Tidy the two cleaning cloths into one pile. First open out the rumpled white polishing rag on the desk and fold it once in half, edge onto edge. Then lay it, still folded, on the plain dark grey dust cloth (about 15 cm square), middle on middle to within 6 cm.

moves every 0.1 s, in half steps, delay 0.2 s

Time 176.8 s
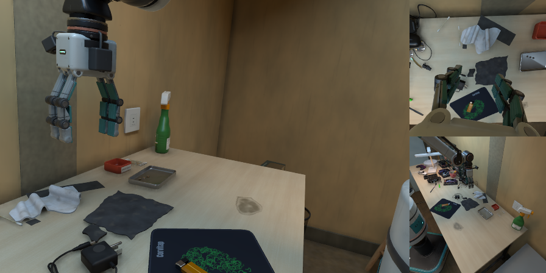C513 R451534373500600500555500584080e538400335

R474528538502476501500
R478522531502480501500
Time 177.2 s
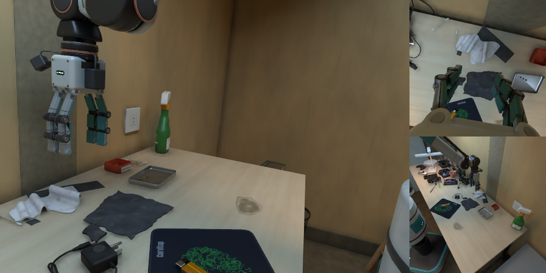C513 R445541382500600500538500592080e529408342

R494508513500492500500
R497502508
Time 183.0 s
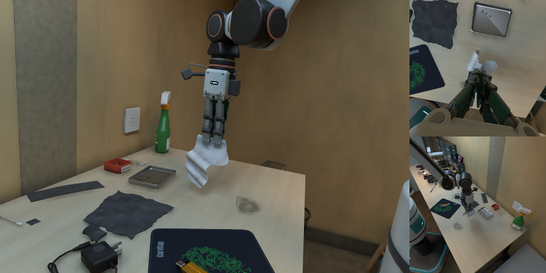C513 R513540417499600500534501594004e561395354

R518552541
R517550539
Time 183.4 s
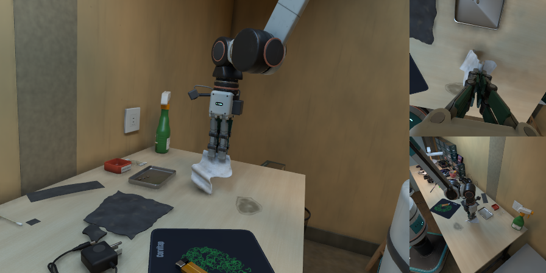C513 R518553427499600500534500594004e557404366

R509540518
R506536509
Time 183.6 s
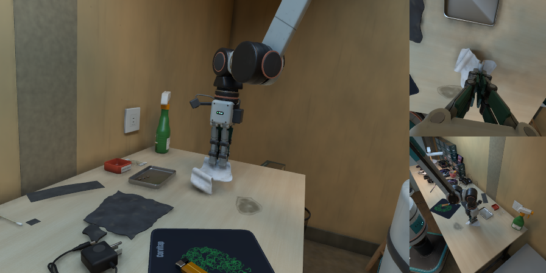C513 R519559431499600500534500594004e556408371

R503530502
R501524498
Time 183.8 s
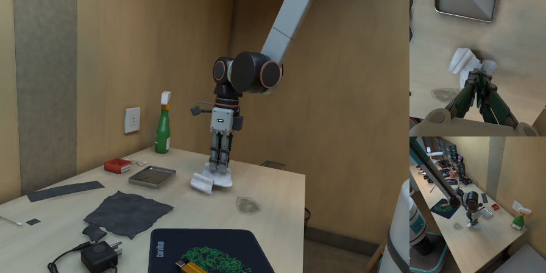C513 R520563433499600500534500594004e554412375

R501516496
R501510496500500500519
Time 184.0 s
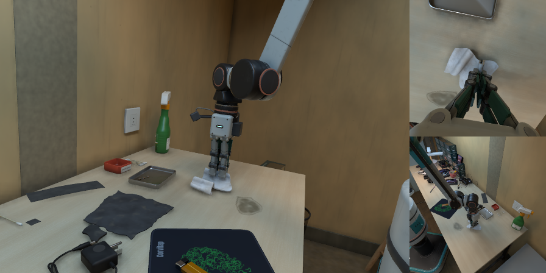C513 R520567433499600500534500594004e553415377

hold
hold
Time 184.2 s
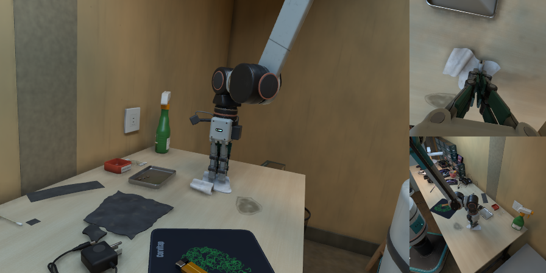C513 R519569432499600500534500594004e552416379

hold
hold
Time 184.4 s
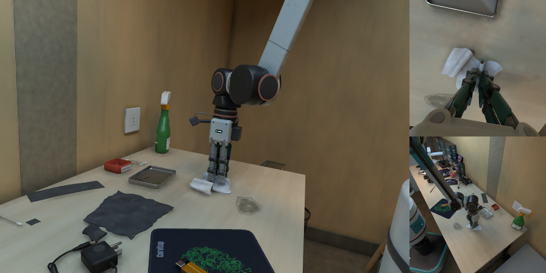C513 R519569432500600500534500594021e552417379

hold
R503502499
R503506499500500500477
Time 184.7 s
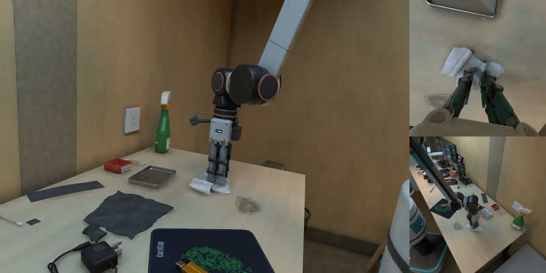C513 R519569432500600500534500594023e552417379

R501504498
R501502498
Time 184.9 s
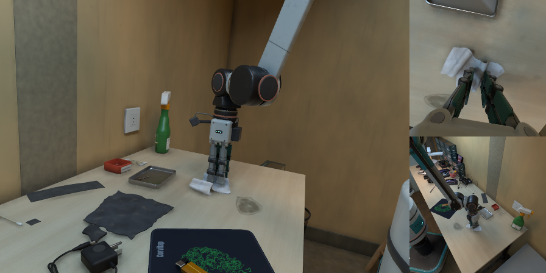C513 R520570432500600500534500594023e552417379

hold
R503500499
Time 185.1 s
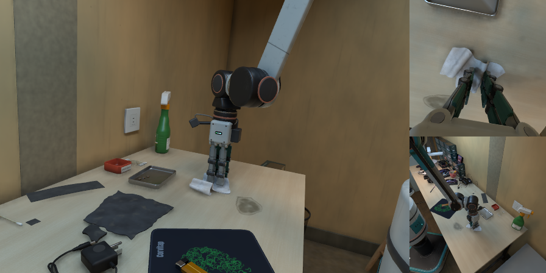C513 R519571432500600500534500594017e552418380

hold
hold
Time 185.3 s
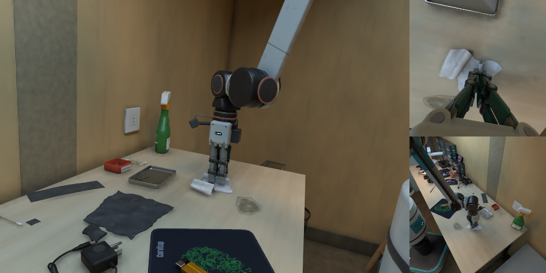C513 R519571432500600500534500594004e551418380

hold
R502488501
R503478502
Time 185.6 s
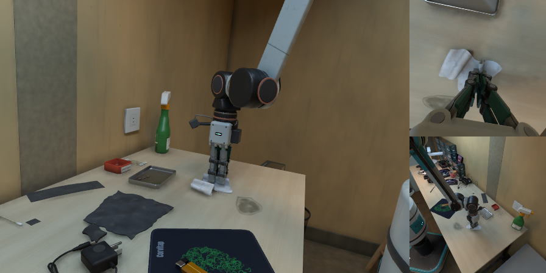C513 R520571432500600500534500594004e551418380

R505464506
R509452511
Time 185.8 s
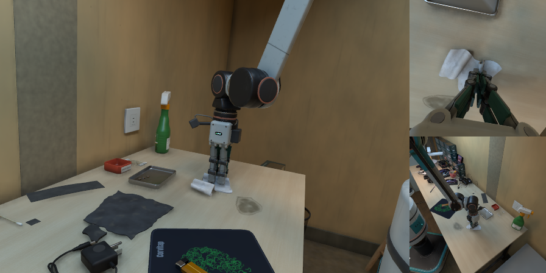C513 R519570433500600500534500594004e552418379

R512444518
R516442526
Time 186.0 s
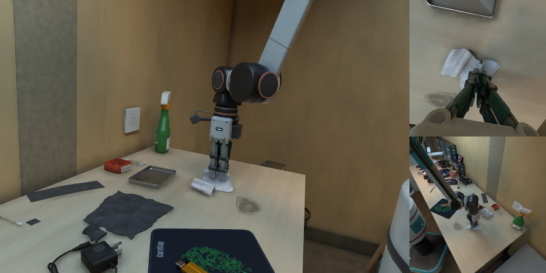C513 R520567433500600500534500594004e553415378

R520452534
R523464540
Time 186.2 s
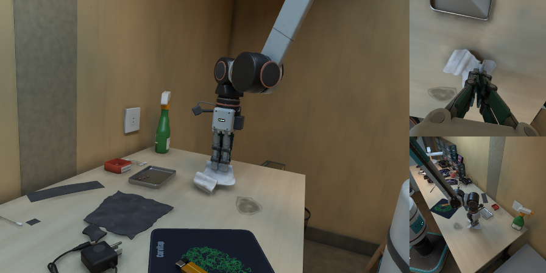C513 R521562435500600500534500594004e556411375

R527478545
R527488548
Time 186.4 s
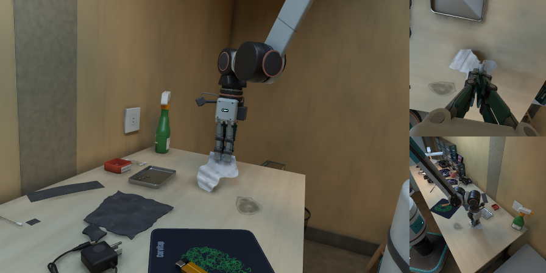C513 R523555439500600500534500594004e559409374

R525496544
R522502535
